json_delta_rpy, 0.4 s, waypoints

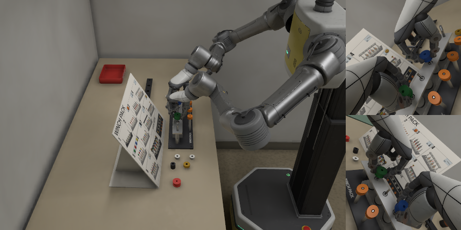R 597 -18 115, 6 0 -100, 86 50 5, 18, tips 15 32 134, 26 63 135, 7 68 135, -11 46 60. L 598 90 115, 7 2 -100, -87 50 -5, 19, tips 15 -31 135, 25 -65 135, 6 -67 135, -11 -47 60. Base. Camera 582 1278 988, 3 -80 -59, -100 -3 0

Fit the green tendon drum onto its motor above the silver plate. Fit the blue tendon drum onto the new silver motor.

{"right": {"position": {"x": 0.1, "y": 0.1, "z": -17.0}, "grip": 0.03, "thumb": {"thumb_x": -1.0, "thumb_y": 14.0, "thumb_z": -4.0}, "index": {"index_x": -1.2, "index_y": -6.1, "index_z": -2.0}, "middle": {"middle_x": -0.5, "middle_y": -6.0, "middle_z": -2.0}, "ring": {"ring_x": 0.1, "ring_y": -1.1, "ring_z": 1.1}}, "left": {"position": {"x": -0.1, "y": 0.1, "z": -17.1}, "grip": 0.03, "thumb": {"thumb_x": 0.1, "thumb_y": -10.6, "thumb_z": -2.5}, "index": {"index_x": -0.1, "index_y": 2.1, "index_z": -1.0}, "middle": {"middle_x": -0.5, "middle_y": 8.8, "middle_z": -3.4}, "ring": {"ring_x": 0.0, "ring_y": 0.2, "ring_z": 0.3}}, "base": {"forward": -0.1, "left": -0.2, "turn_left": 0.0}}
